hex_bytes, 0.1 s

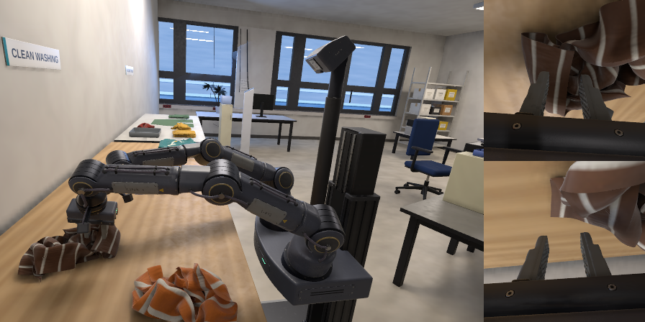R -496 453 796, -57 82 -9, 15 0 -99, 36. L -389 442 685, -19 91 37, -97 -12 -20, 34. Base. Camera 1318, 2 28 96, 100 -7 0

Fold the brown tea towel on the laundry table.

7FF8008007FF80B806B22800800800800800800AFF800800800
